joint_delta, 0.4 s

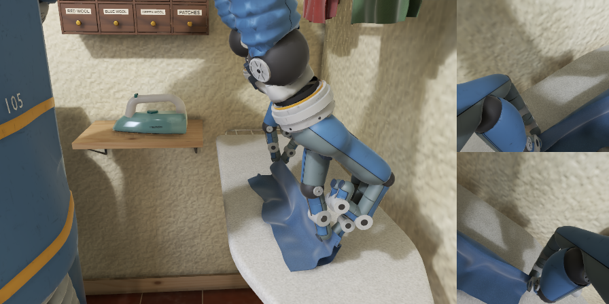R joints 135 -10 16 109 71 13 -59, 659 -76 963, -12 -1 -99, 99 4 -12, 0, tips 26 74 196, 29 98 199, 11 72 101, -18 69 90. L joints 136 1 -1 113 0 8 0, 667 282 964, -11 0 -99, -99 -3 12, 0, tips 24 -53 197, 32 -75 198, 11 -72 101, -19 -69 90. Torso joints 337. Camera 449 -598 1299, 7 94 -34, 100 -7 1

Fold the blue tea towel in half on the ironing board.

R436492473399764475225501t503519492i503479493m500500500r500499500 L436502501401500443499500t504478493i504521491m500501500r500500500
